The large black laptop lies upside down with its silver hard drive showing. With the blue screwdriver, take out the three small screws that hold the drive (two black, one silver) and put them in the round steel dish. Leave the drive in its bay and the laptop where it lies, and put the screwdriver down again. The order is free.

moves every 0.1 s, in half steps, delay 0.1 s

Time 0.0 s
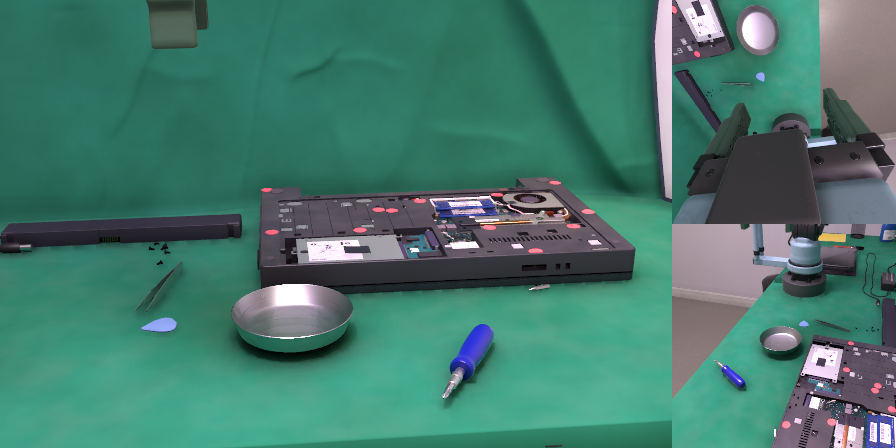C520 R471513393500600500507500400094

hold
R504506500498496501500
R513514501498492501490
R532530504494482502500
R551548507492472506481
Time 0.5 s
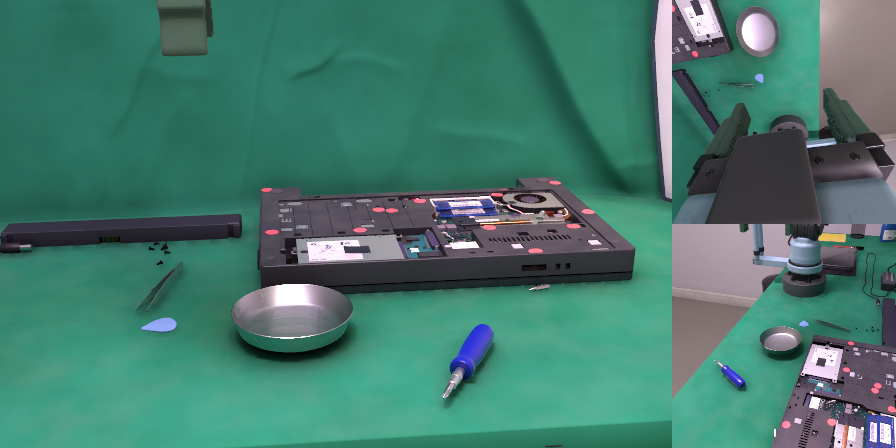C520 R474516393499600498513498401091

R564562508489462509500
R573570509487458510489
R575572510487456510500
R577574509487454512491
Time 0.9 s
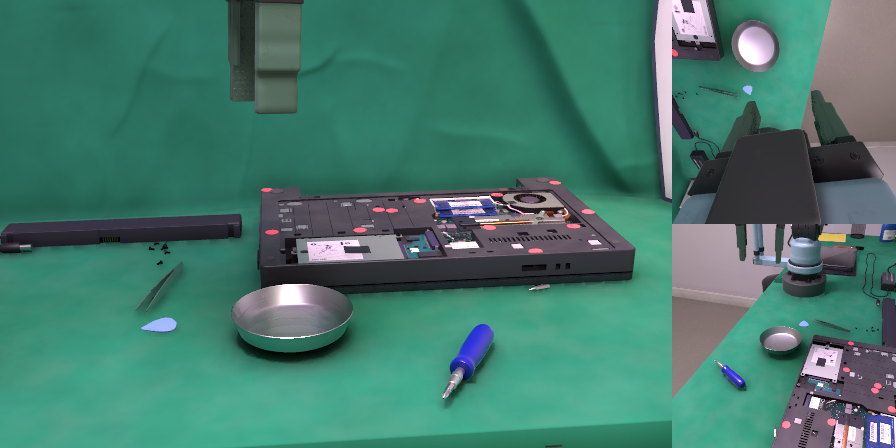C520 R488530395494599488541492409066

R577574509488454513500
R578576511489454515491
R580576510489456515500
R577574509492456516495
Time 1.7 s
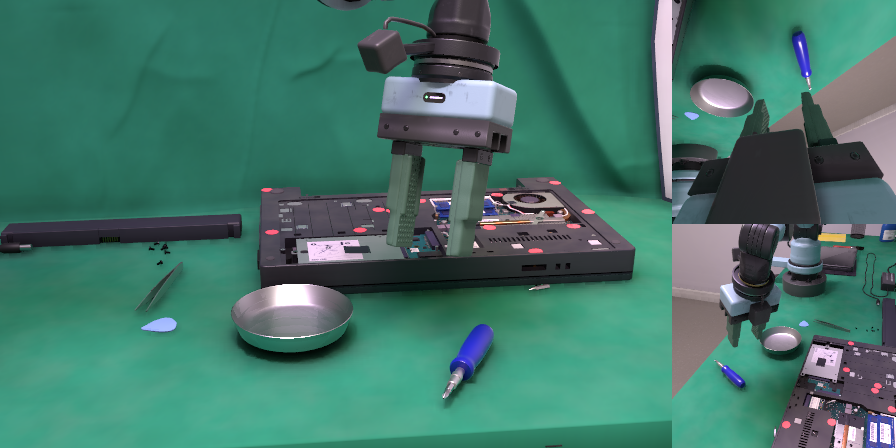C520 R519560399485594470586497449043

R553558508497482508500
R536538505498490505500
R520520502499494503500
R509508501
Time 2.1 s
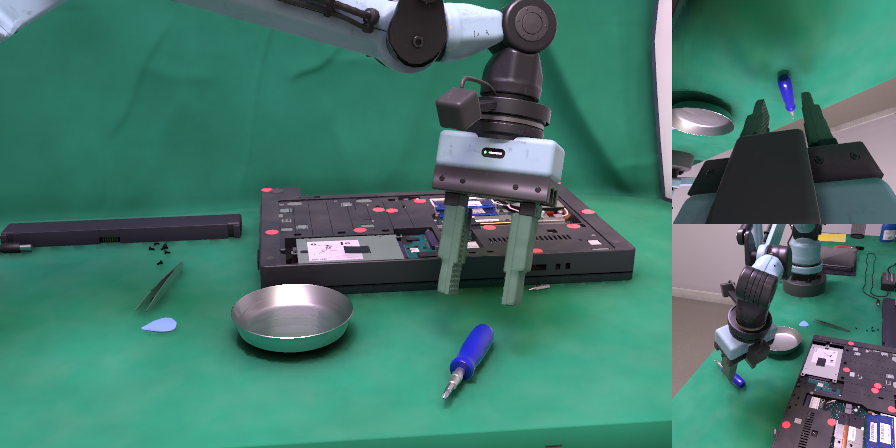C520 R527569401483593466590501457043

hold
hold
hold
R500506500499500498497
R499512498499500498496
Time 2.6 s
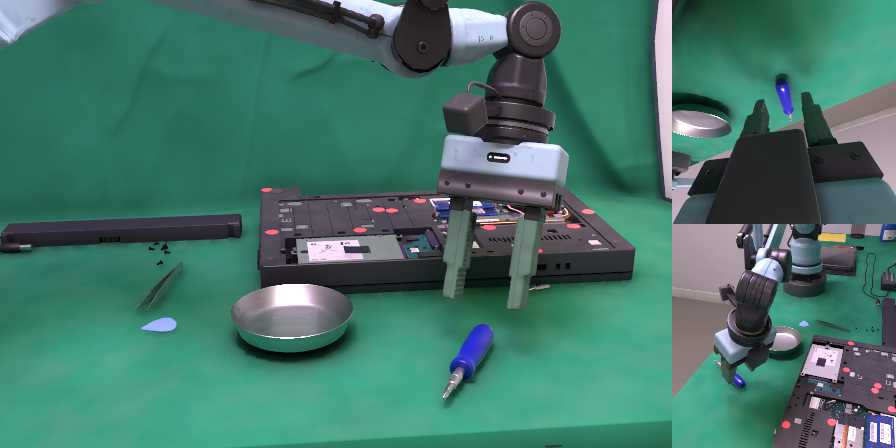C520 R527570400484593466590500457043

R498522496500500500508
R498528496
R497532497500500500497
R497528499
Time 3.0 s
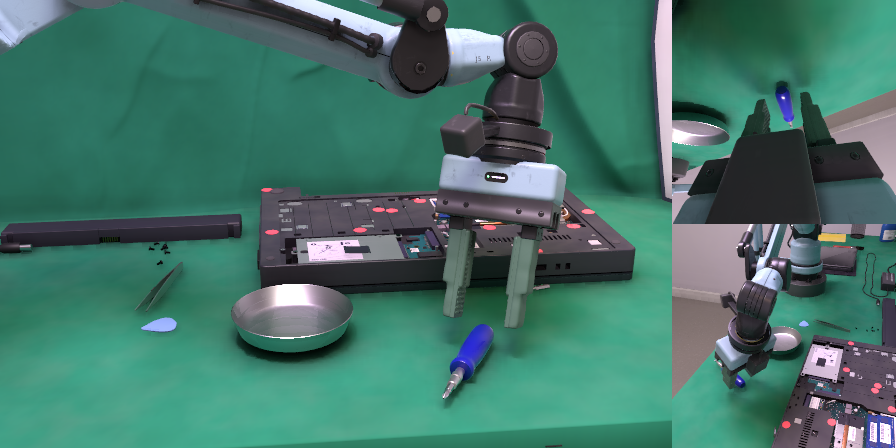C520 R527575400484593466590500457041

R499520498
R500514500
R500506500500500500497
R500502500
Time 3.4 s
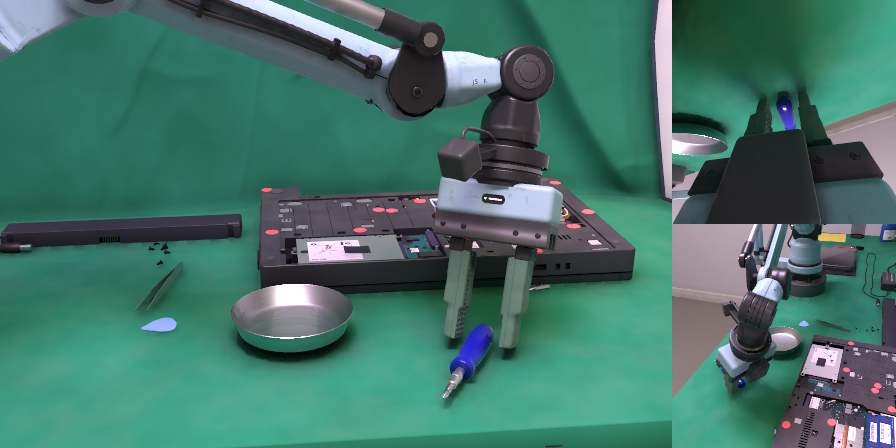C520 R527578400484593466590500457033

R500500500500500500497
hold
R500500500500500500497
hold
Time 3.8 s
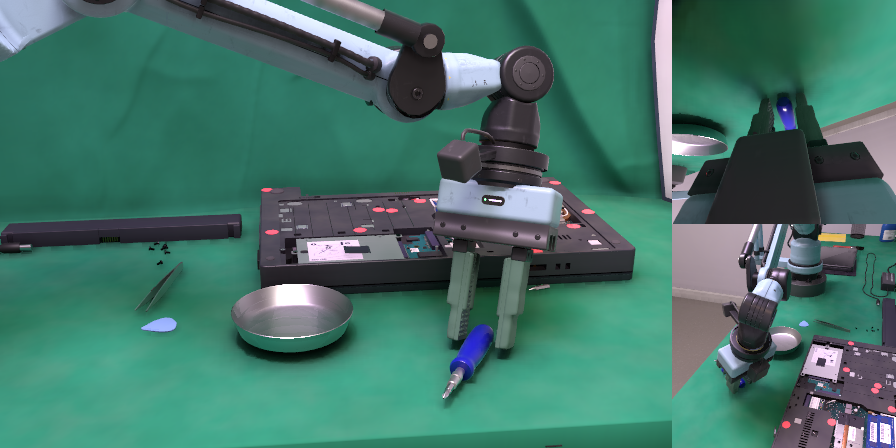C520 R527578400484593466590500457027

R500500500500500500497
hold
R500500500500500500497
hold
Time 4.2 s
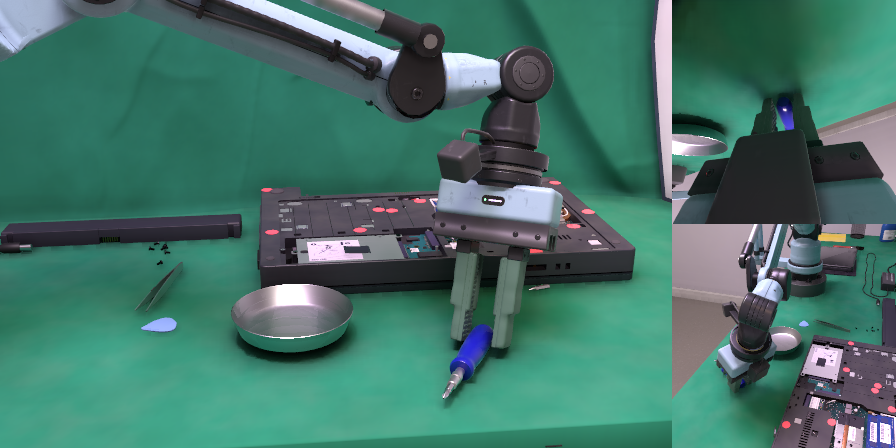C520 R527578400484593466590500457021

R500500500500500500497
hold
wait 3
R501490502504500498500
R502480504509500496500
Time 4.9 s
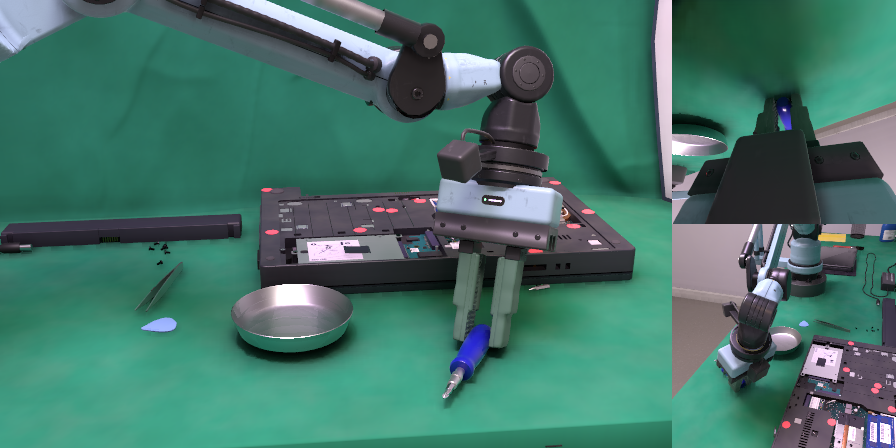C520 R527577400485593467590500457020

R502466506519500492500
R506456508527500487500
R506450510538500482500
R506450510545500479500
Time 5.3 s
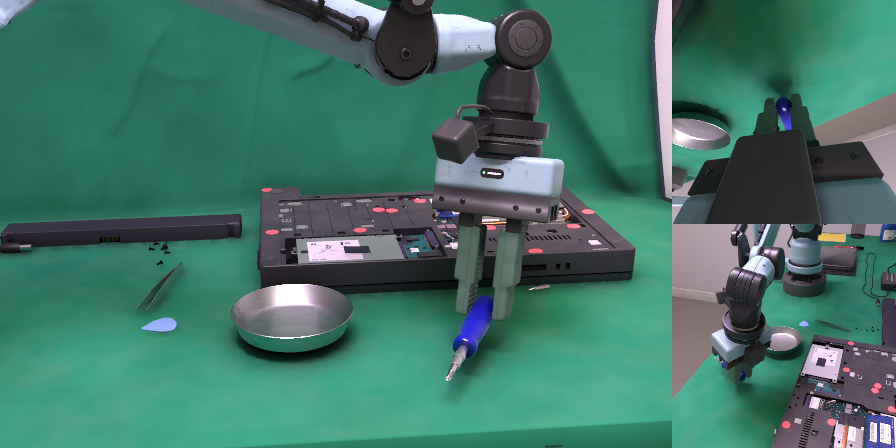C520 R528569402492598484590500457020

R504450509549500478500
R502452506550500475500
R500456500550500475500
R498460496548500476500
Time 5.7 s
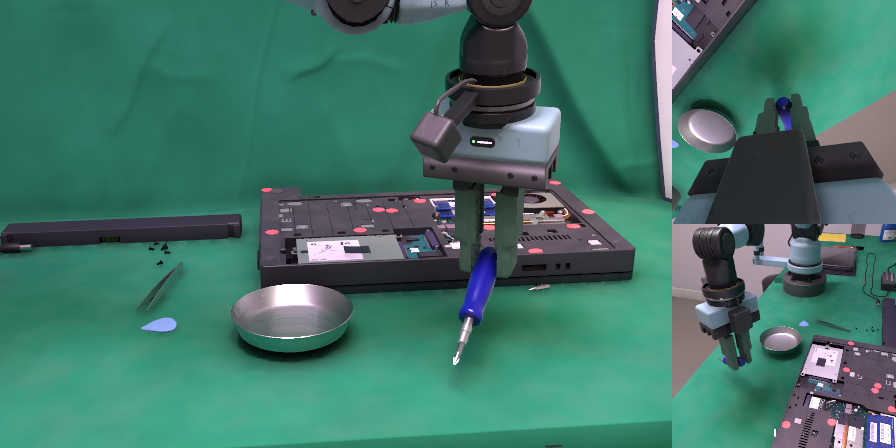C520 R528560403509598519590500457020

R498464494549500478500
R496468491549500478500
R493474488551500477500
R491480484551500477500
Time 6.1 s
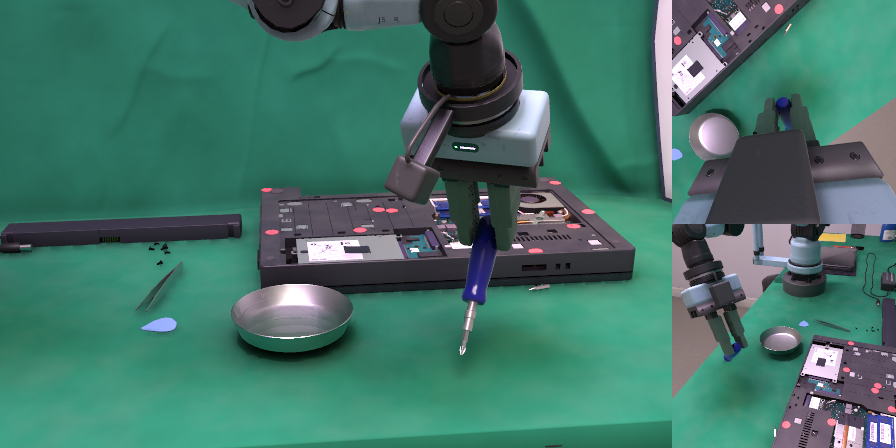C520 R527553401524583551590500457020

R492484481549500478500
R492488481548500476500
R491496482547500477500
R491504482542500481500
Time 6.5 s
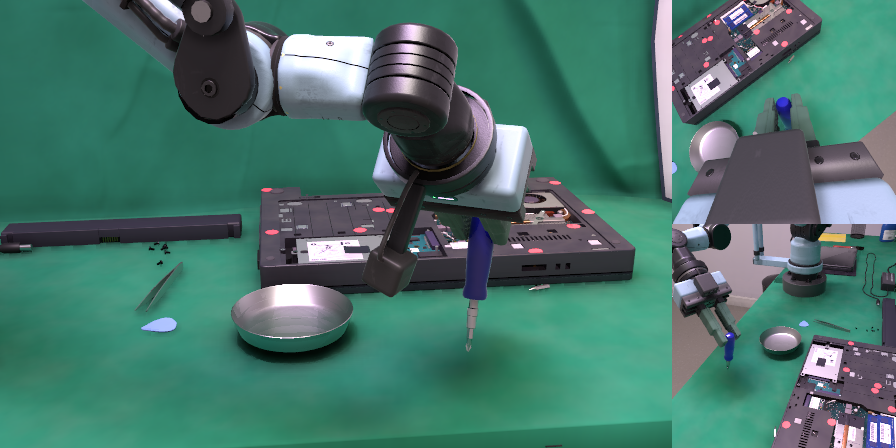C520 R526551397536556574590499457020

R492510486531498487500
R495510493520498492500
R498506496
hold
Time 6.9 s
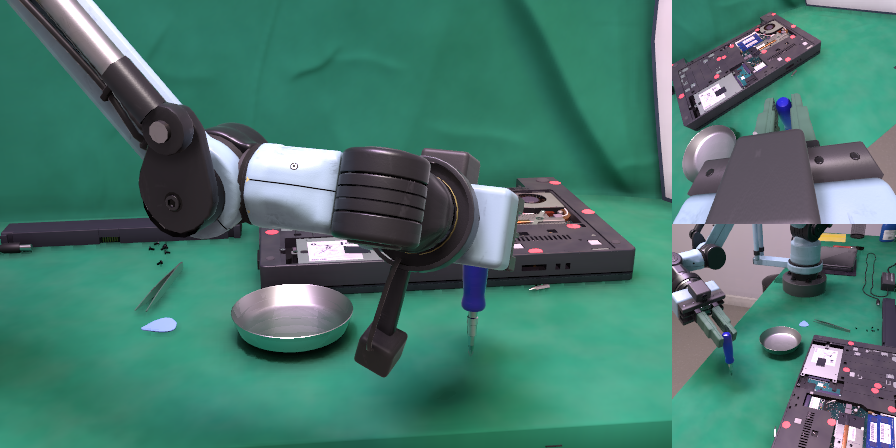C520 R524553395539541583590500457020

R500500500500500500500
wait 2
R500506500
R502510499
R502510499
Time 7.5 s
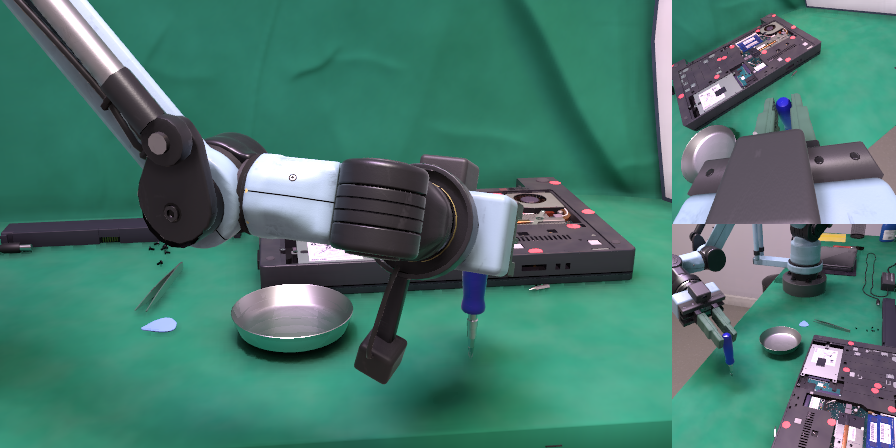C520 R525554395539541583590500457020

R500508500
R497506499
R498504494496500502500
R495506489493500503500
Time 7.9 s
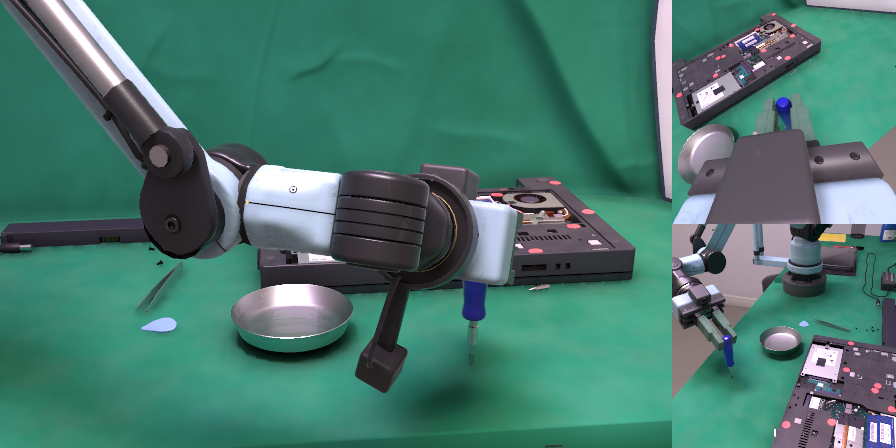C520 R524554395539541583591500457020

R494506485487500505500
R492508486480500510500
R493508488471500514500
R497508493464500517500
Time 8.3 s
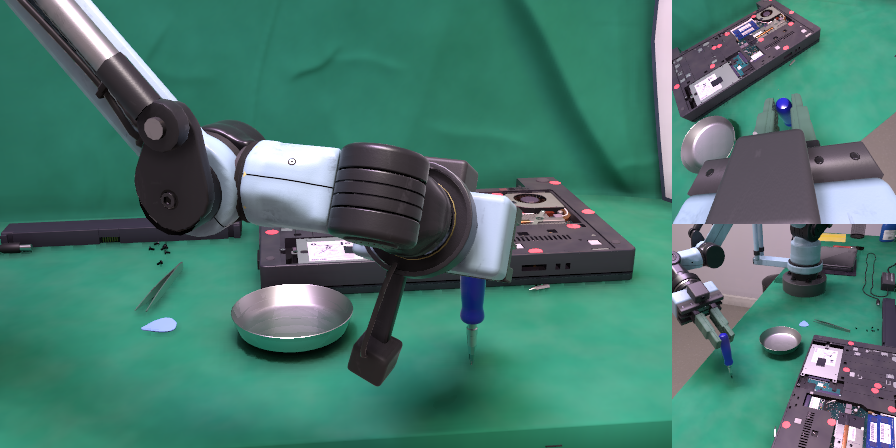C520 R523555392536552577591500458020

R498508496458500519500
R500508500456500520500
R499508498455500521500
R499508498453500522500
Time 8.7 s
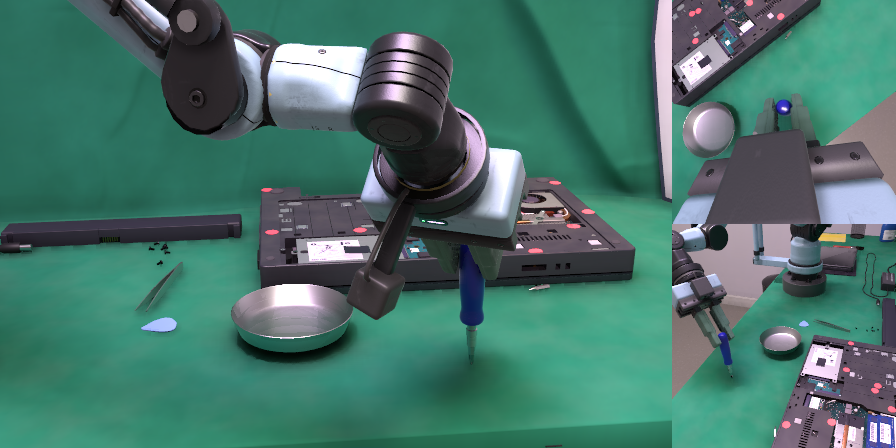C520 R523556392528576559591500458020

R499508498453500522500
R501506502455502521500
R502506504455502521500
R502506506458500519500
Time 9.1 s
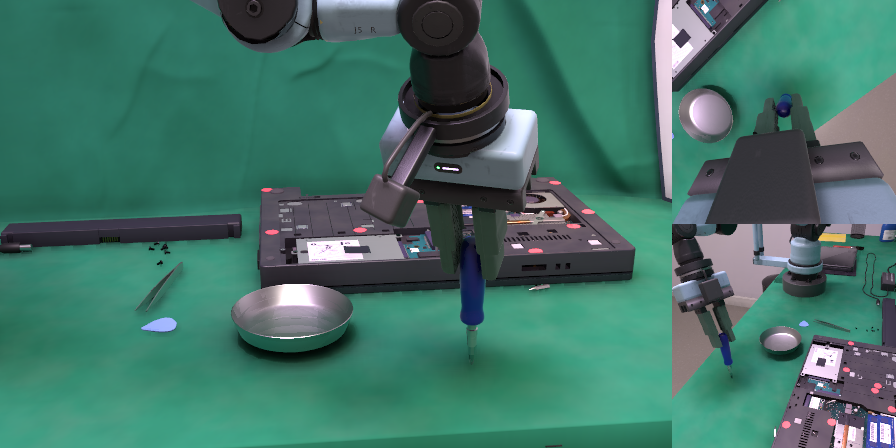C520 R523557392515593532590500457020

R502506506462500518500
R502506504466500516500
R502506504471500514500
R502504504477500512500
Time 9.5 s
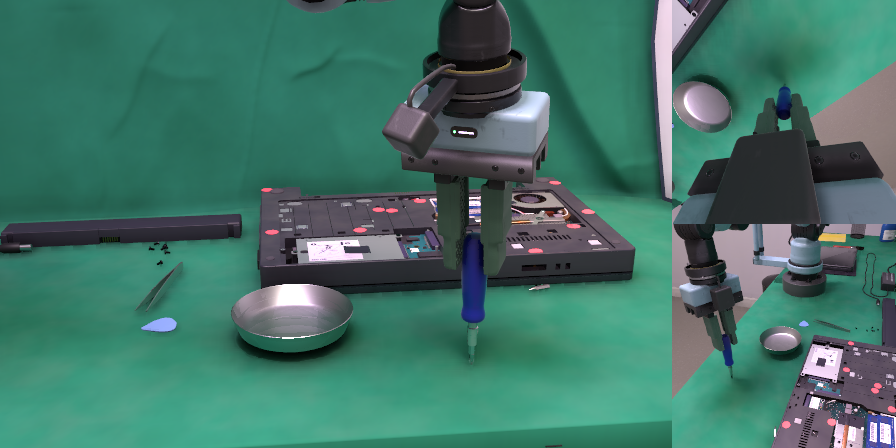C520 R524557393505599510590500457020

R501504502481500508500
R500504500487500505500
R500504500493500503500
hold
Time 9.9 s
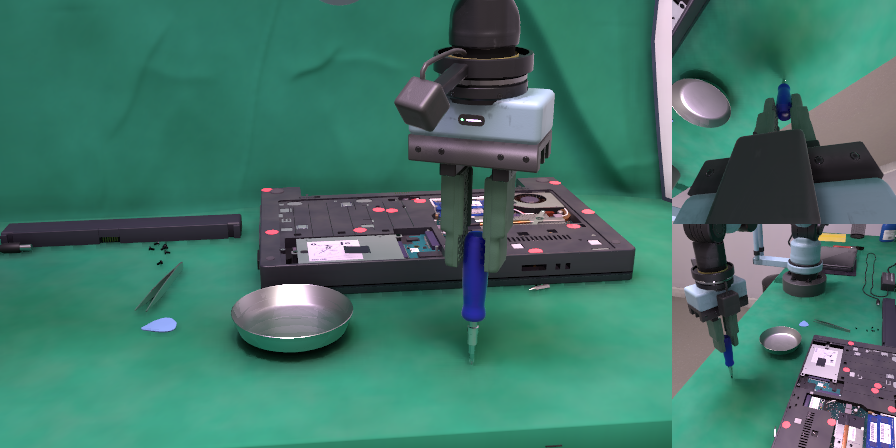C520 R524557393501600501591500458020

hold
R499494503498508501490
R497482508500520500490
R495464515500538500490
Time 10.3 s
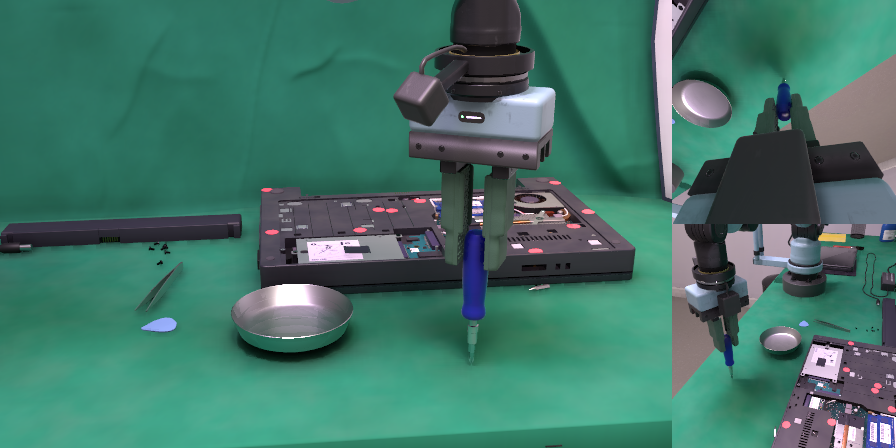C520 R524556394500600500588500452020

R494450522500558500500
R493452531501576502500
R491462536501590502500
R490474539500602500500
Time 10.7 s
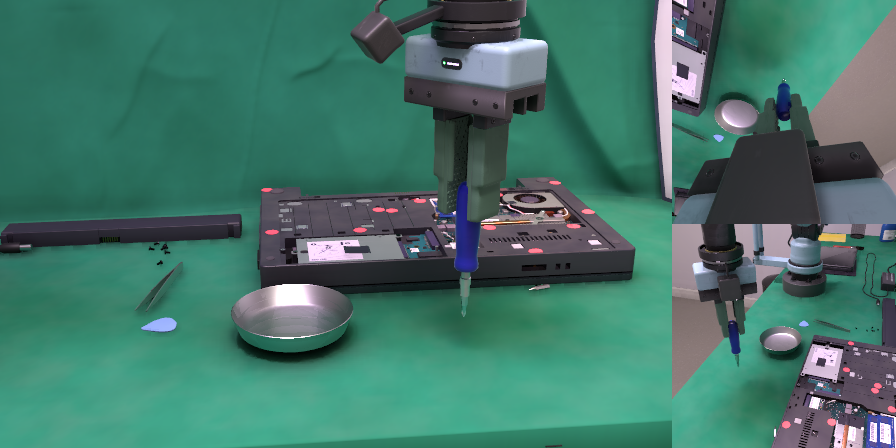C520 R522547400500600500554500416019

R491482541500606500500
R491488541500610500500
R489490541500610500500
R489490541500612500500
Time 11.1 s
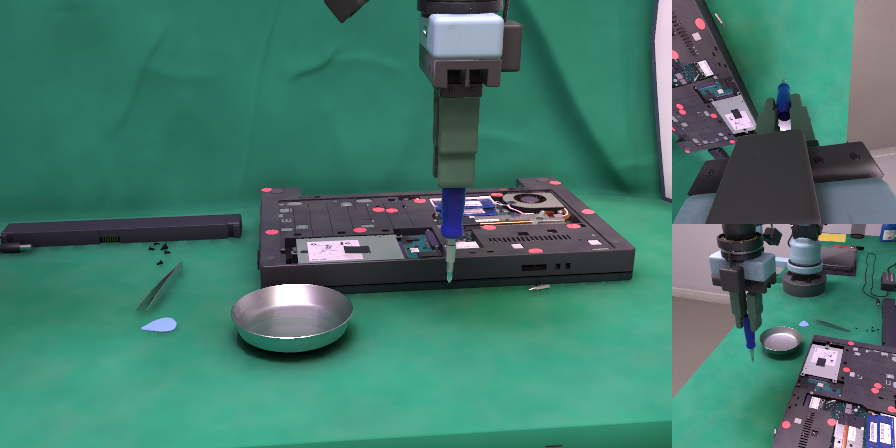C520 R520544408500600500481500402019

R489492541502610499500
R490496543502612499500
R490500543500610500500
R489500541500610500500
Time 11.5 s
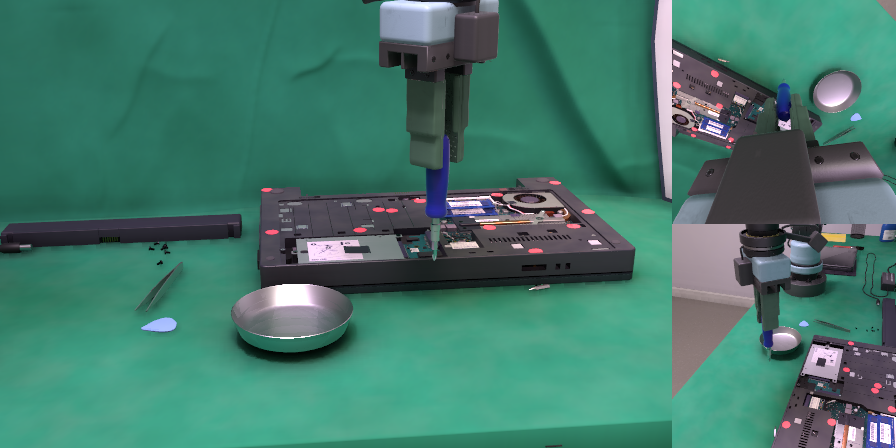C520 R518543416500600500418500443019

R489502541500610500500
R490502543500610500500
R489504541500608500500
R490508539500600500500
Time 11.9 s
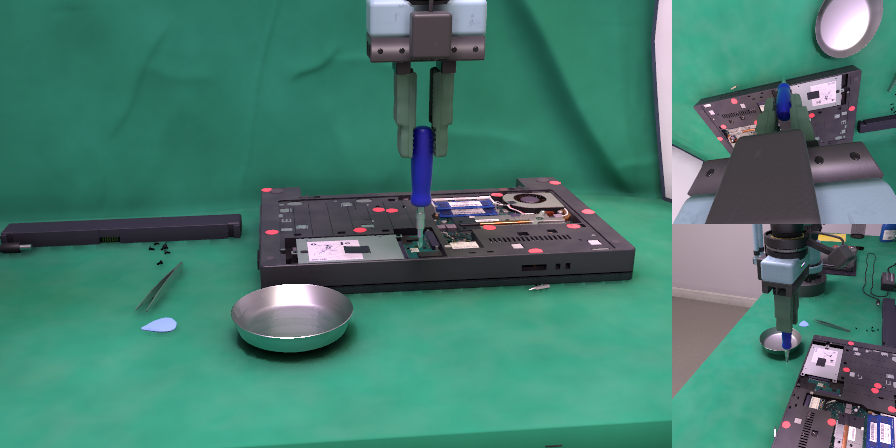C520 R516543425500600500401500515019

R492512533502586499500
R495512524502564499500
R495510515500540500500
R499506507500518500500
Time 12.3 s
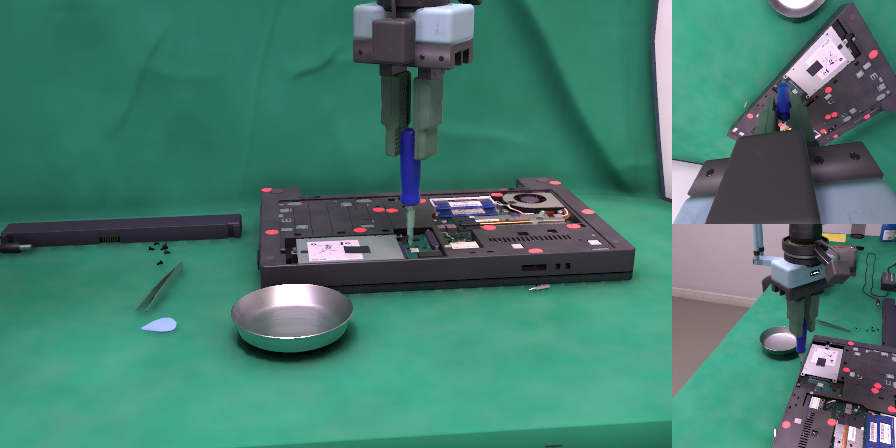C520 R514545430500600500419500559019

R499502503500506500500
R500500500
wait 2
R500508500
R501516502
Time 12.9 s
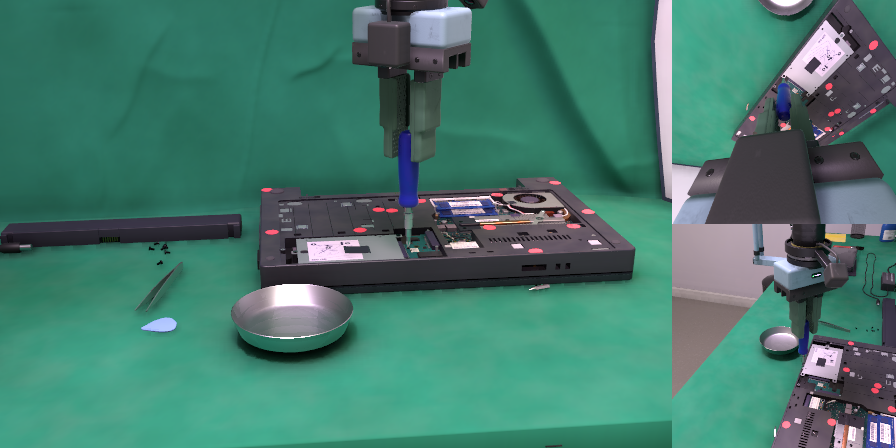C520 R514546431500600500421500561019

R503516501
R502512499
R500510500
R500510500
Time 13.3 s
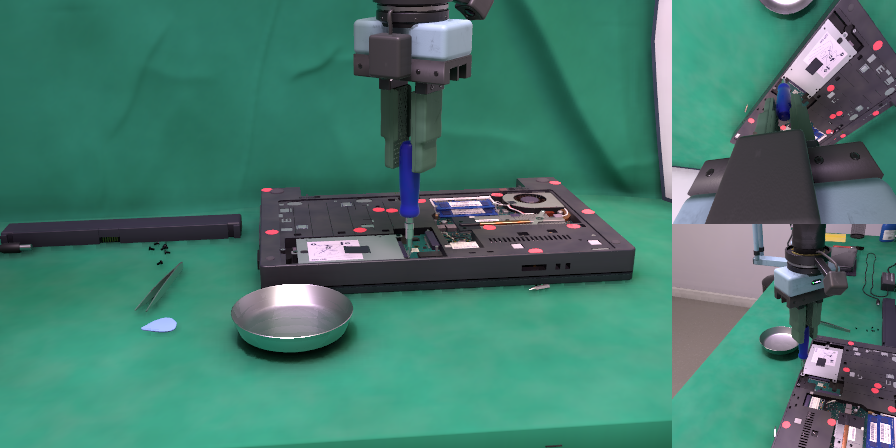C520 R514549431500600500420500561019

hold
hold
R499506503500452500500
R499506503500402500500
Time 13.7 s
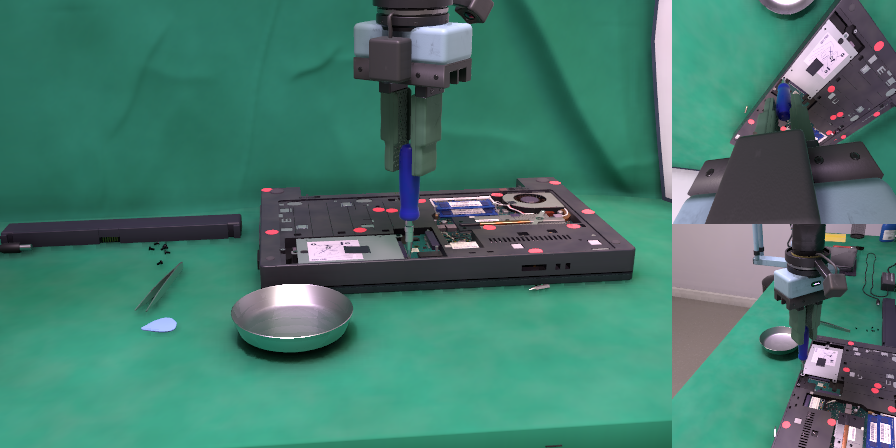C520 R514549431500600500415500552019

R499506503500376500500
R501506502501374502500
R500506500501372502500
R500506500501372502500
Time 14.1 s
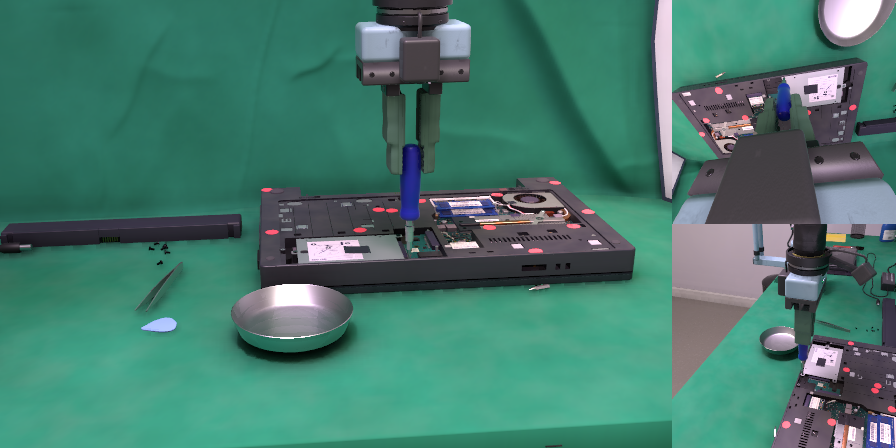C520 R514549431500600499405500469019

R499506498500370500500
R500506500500370500500
R500506500500372500500
R500506500500372500500
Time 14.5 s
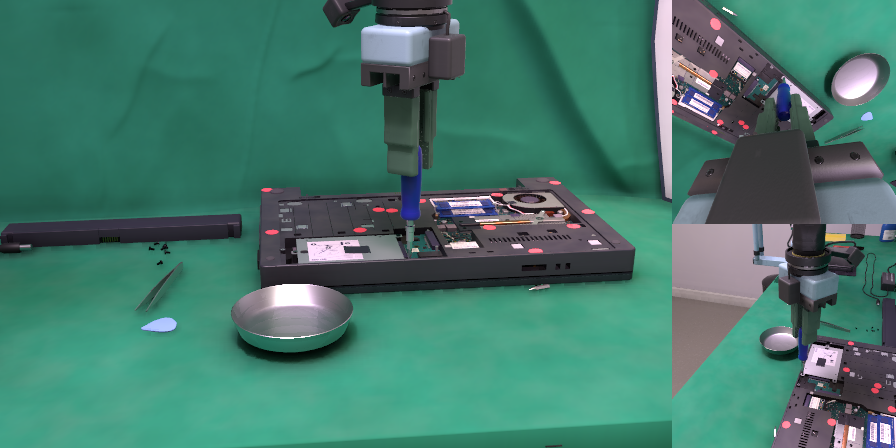C520 R514549431501600500464500407019

R502506499500372500500
R502506499498372501500
R502506499498372501500
R500506500500372500500
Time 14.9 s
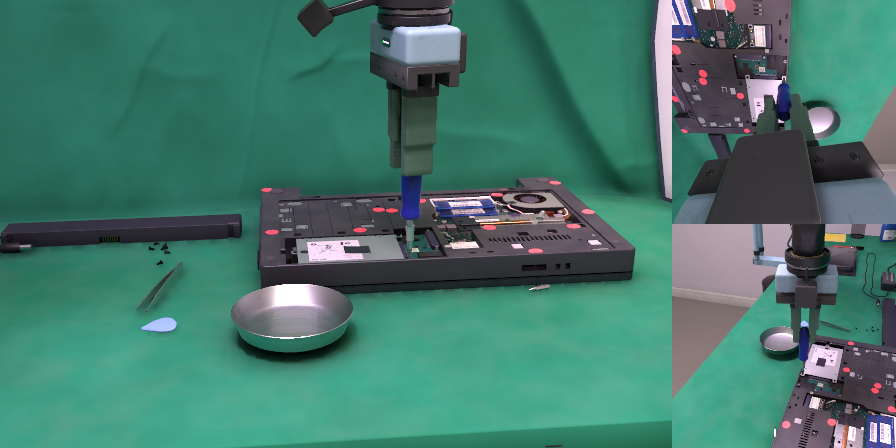C520 R515549431500600500549500413019

R500506500500372500500
R500506500499374498500
R500506500499370498500
R500506500499372498500
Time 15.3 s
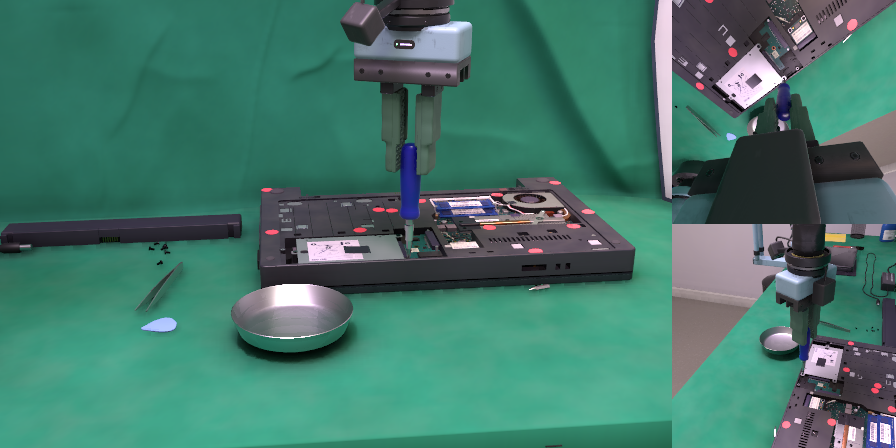C520 R514549431500600500599500483019

R502506499500374500500
R502506499500372500500
R500506500500372500500
R500506500501380497500
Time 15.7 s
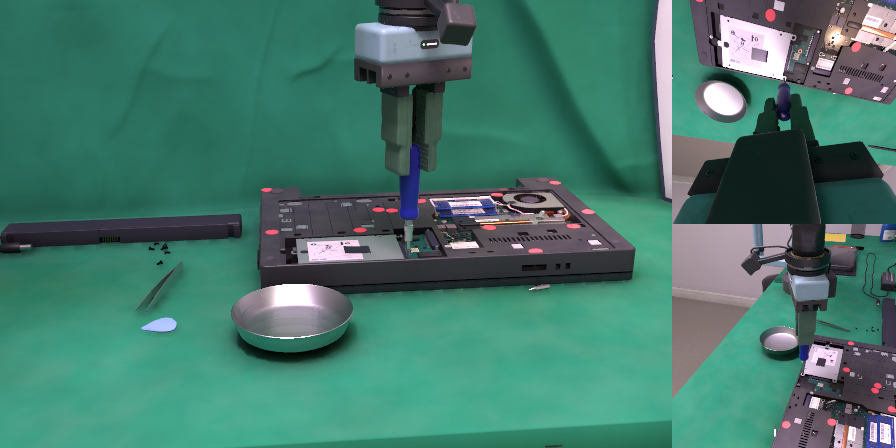C520 R514549431499600500576501565019

R500500500501420497500
R500496500500474500500
R500496500500540500500
R500496500500592500500
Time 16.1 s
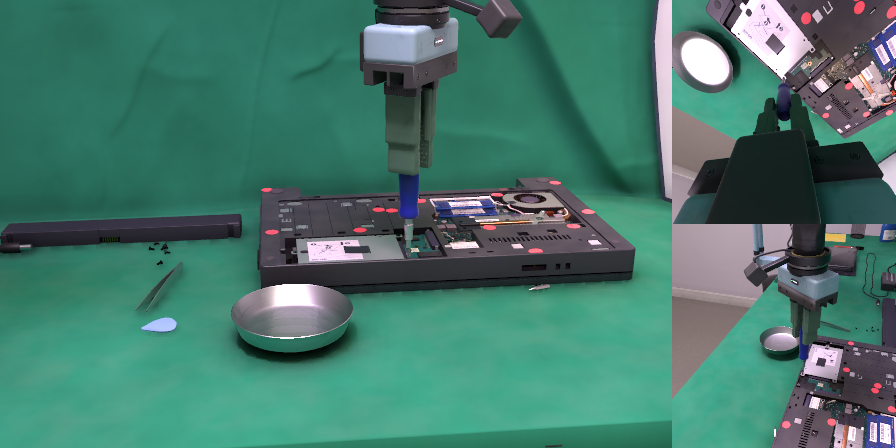C520 R514548431500600500559500581019

R502498499500620500500
R502498499500626500500
R500500500500626500500
R500500500500626500500
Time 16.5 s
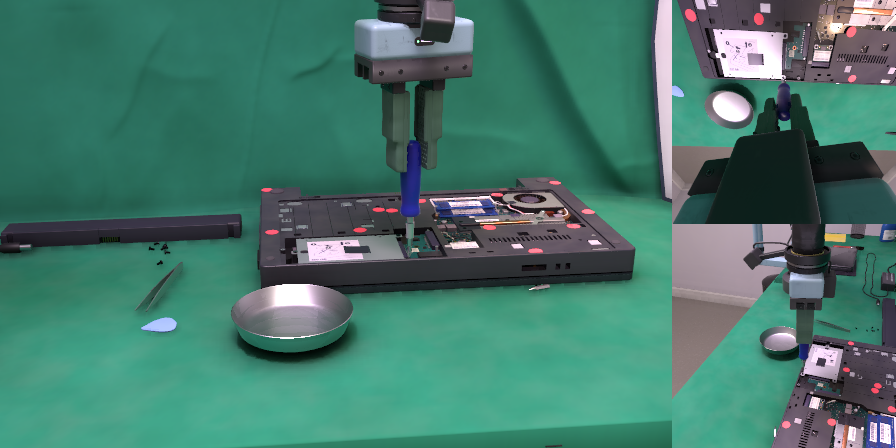C520 R515548431500600500600500509019

R500500500500628500500
R500500500500628500500
R500500500500626500500
R500500500501626502500
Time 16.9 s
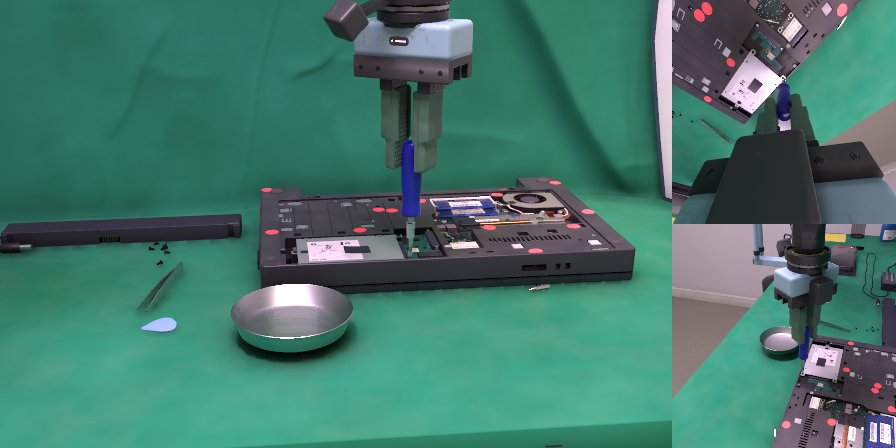C520 R515548431500600500570500429019

R500500500501626502500
R499500498500628500500
R499500498500628500500
R500500500500626500500
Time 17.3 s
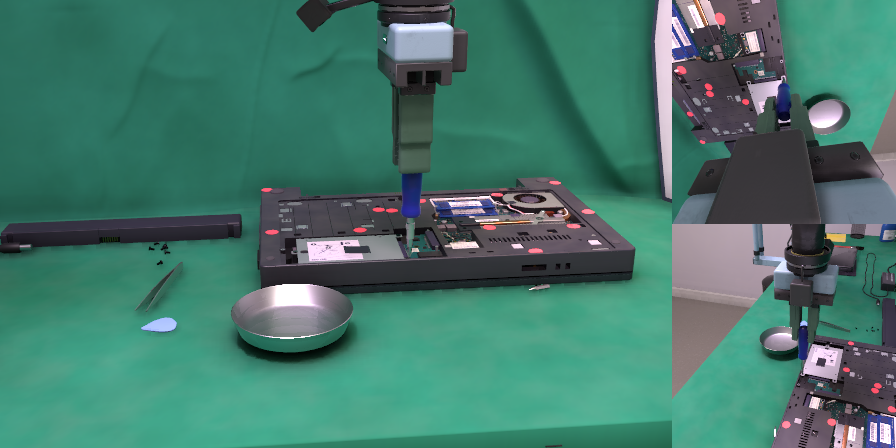C520 R515548431500600500489500401019

R500500500500624500500
R498498501500626500500
R498498501500628500500
R500500500500626500500
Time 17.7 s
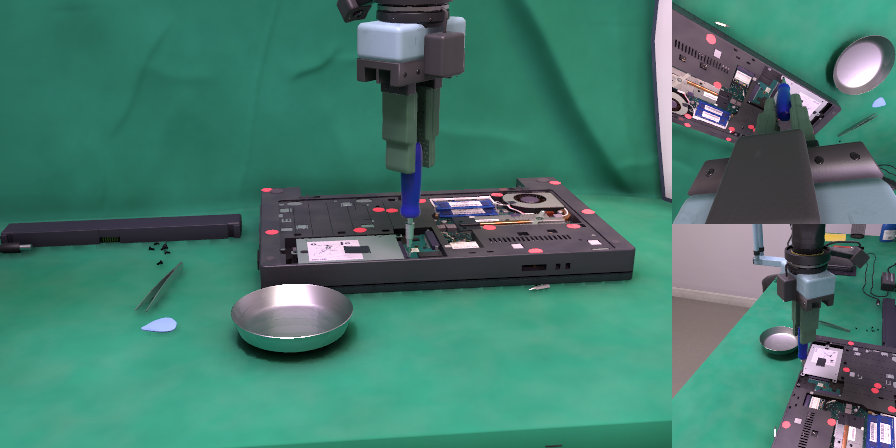C520 R514548431500600500416500445019

R500500500500626500500
R500500500500628500500
R500500500500628500500
R501500502500618500500
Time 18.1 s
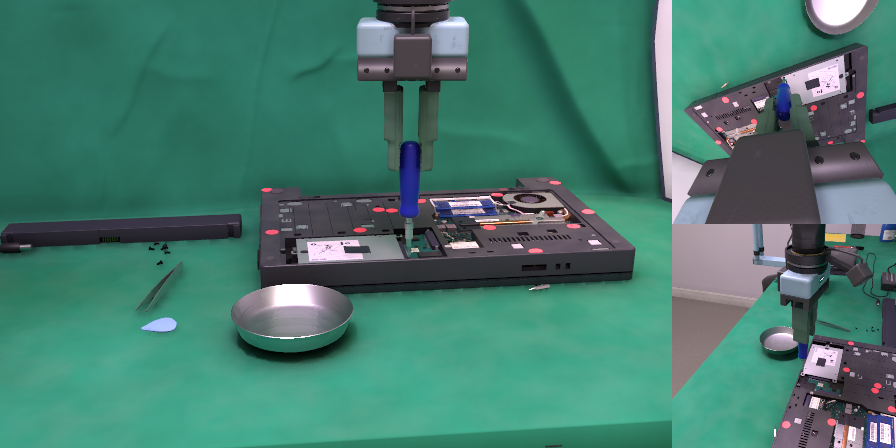C520 R514548431500600500405500530019

R501502502500578500500
R500504500500532500500
R500506500
R500506500
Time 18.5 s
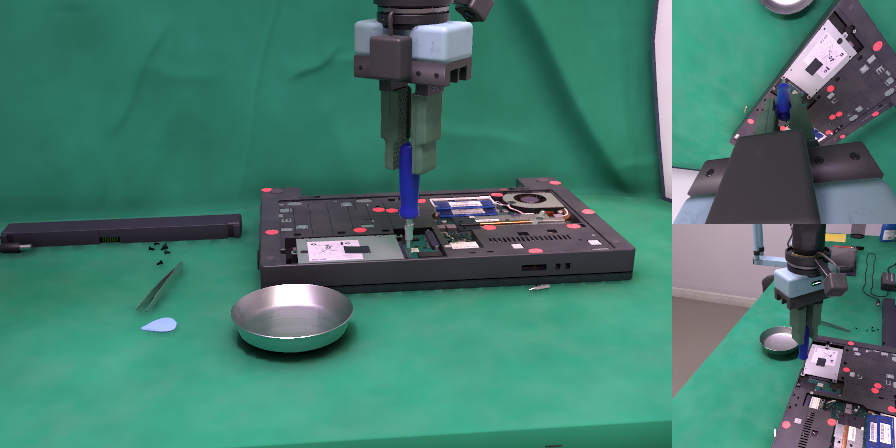C520 R514549431500600500420500560019

R500504500500500500500
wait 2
R500504500500450500500
R500504500500402500500
R500504500500376500500
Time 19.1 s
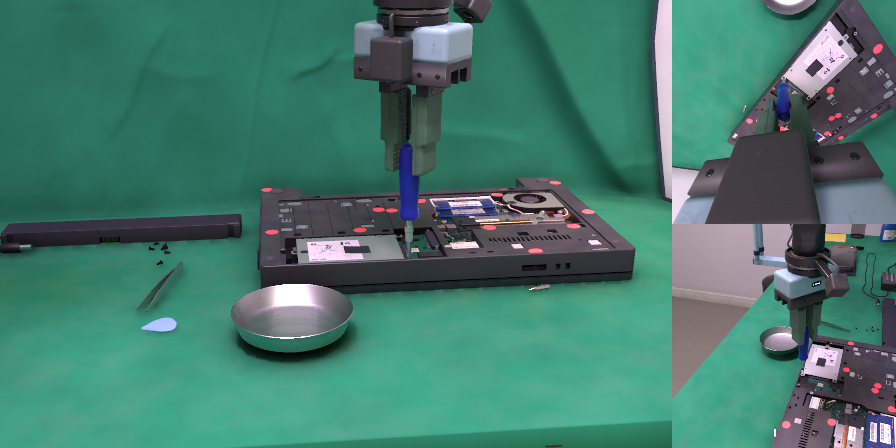C520 R514549431500600500410500543019

R500504500500374500500
R500504500500372500500
R500504500500372500500
R500504500500372500500
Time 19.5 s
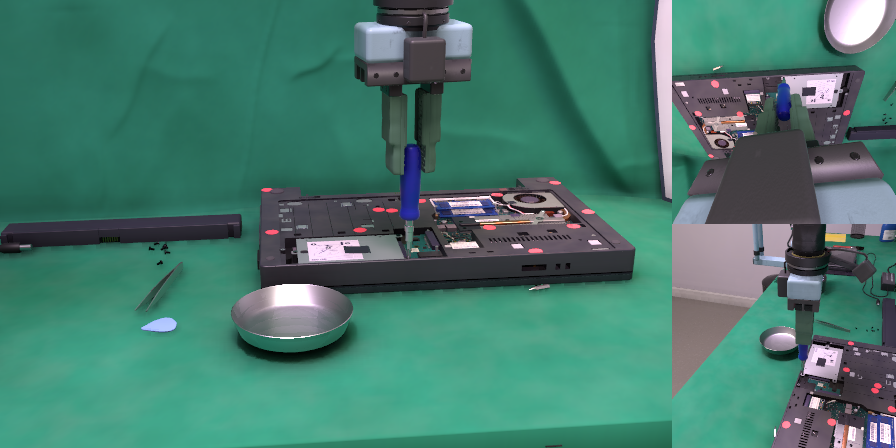C520 R514549431500600500409500458019

R502504499500372500500
R502504499500370500500
R502504499500370500500
R500504500500372500500
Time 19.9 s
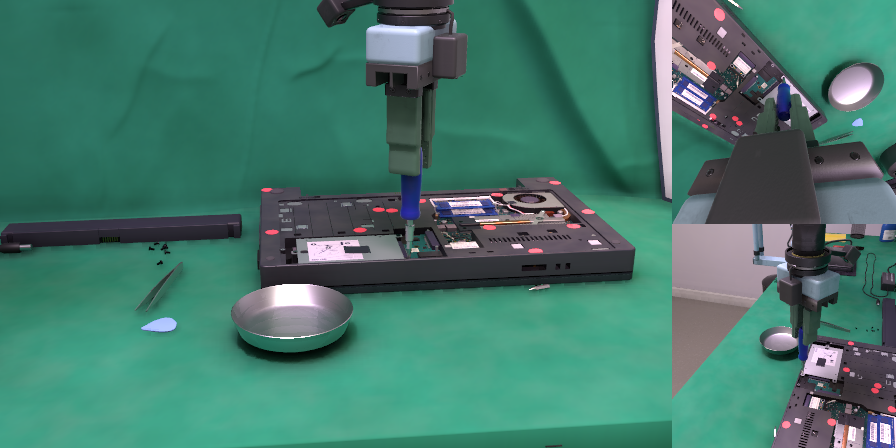C520 R514549431500600500474500403019

R500504500500370500500
R500504500499372498500
R500504500500372500500
R502504499500372500500
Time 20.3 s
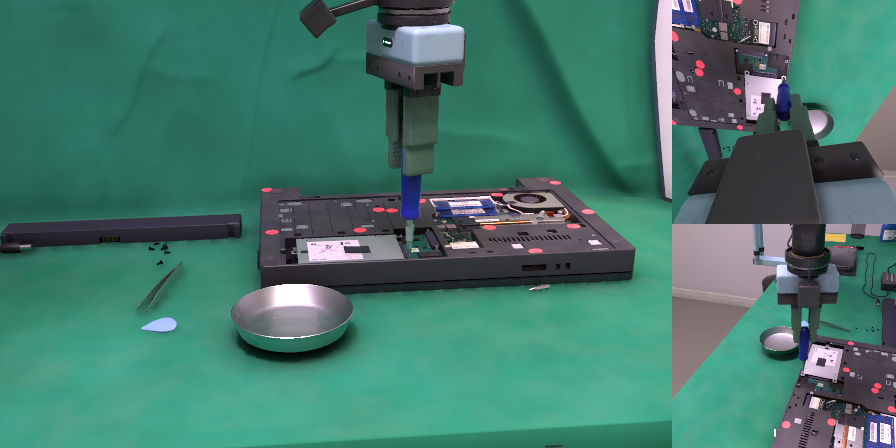C520 R514549431500600500558500419019

R502504499500372500500
R500504500500370500500
R500504500499370498500
R501504502499372498500
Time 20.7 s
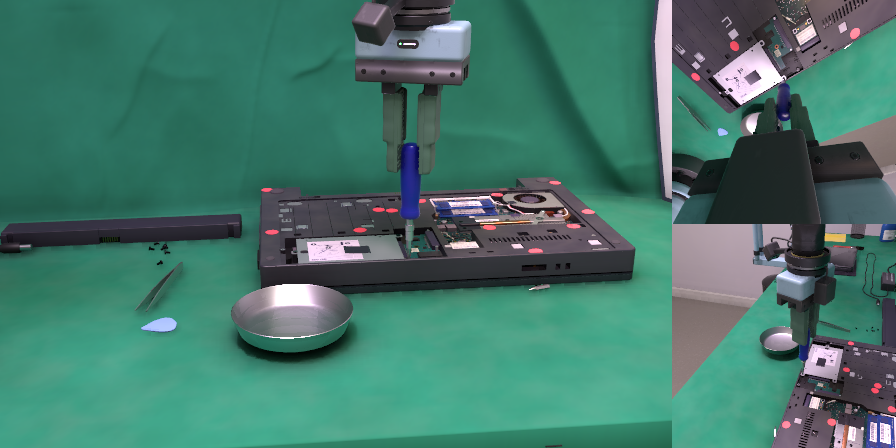C520 R515549431500600500600500494019

R500504500500372500500
R500504500500372500500
R500504500502380499500
R500500500500420500500
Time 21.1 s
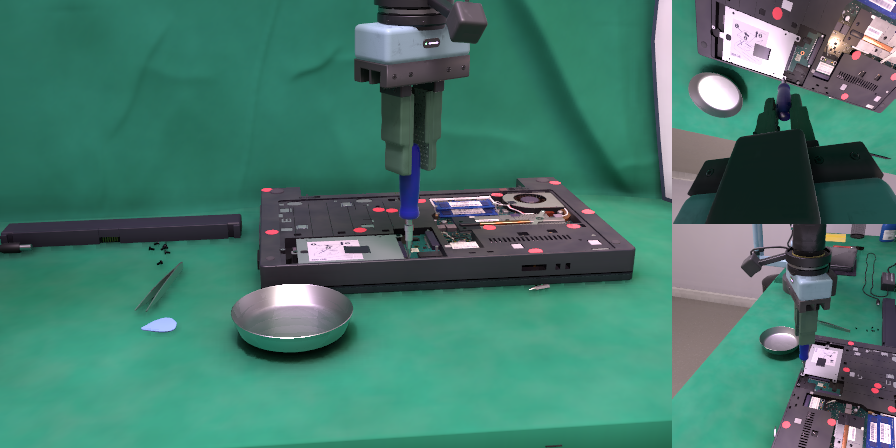C520 R514549431500600500569500572019

R500496500500472500500
R500496500500540500500
R500496500500592500500
R500498500500620500500
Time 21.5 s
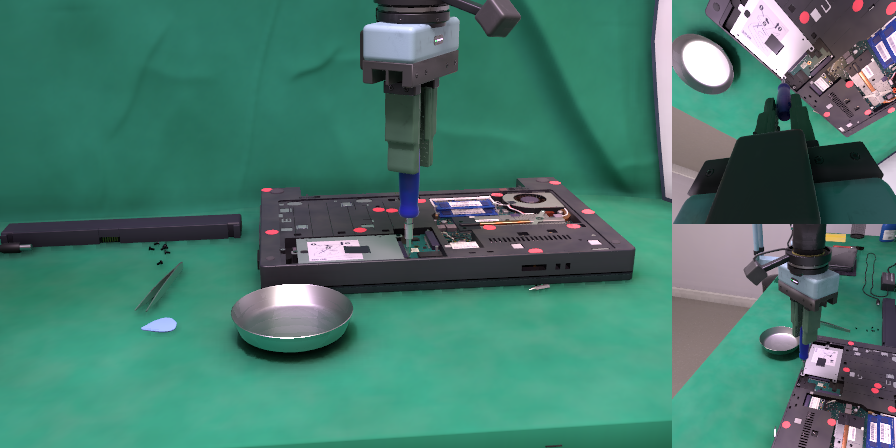C520 R514548431500600500566500575019

R500498500500626500500
R502500499500628500500
R502500499500626500500
R500500500500626500500
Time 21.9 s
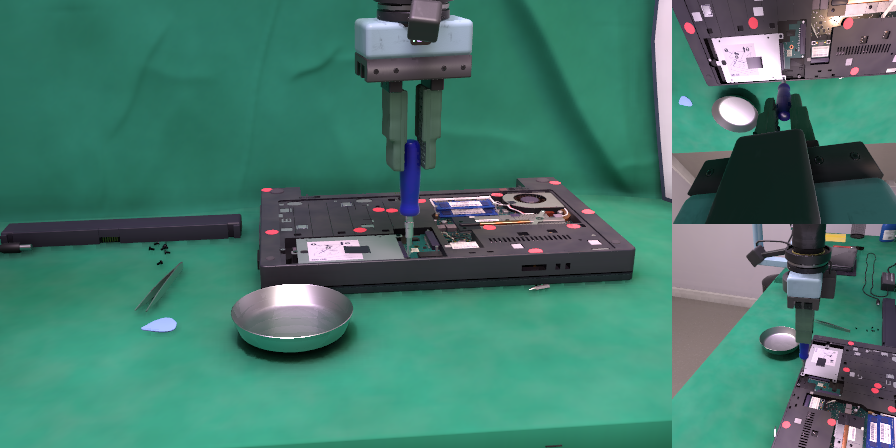C520 R515548431500600500600500497019

R500500500500626500500
R500500500500626500500
R500500500500626500500
R500500500500626500500
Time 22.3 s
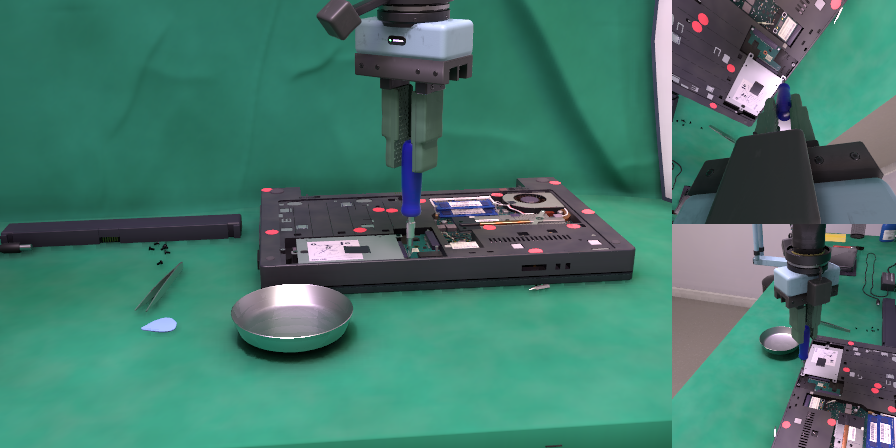C520 R515548431500600500562500421019

R499500498500628500500
R499500498500626500500
R497500499500628500500
R498500501500626500500
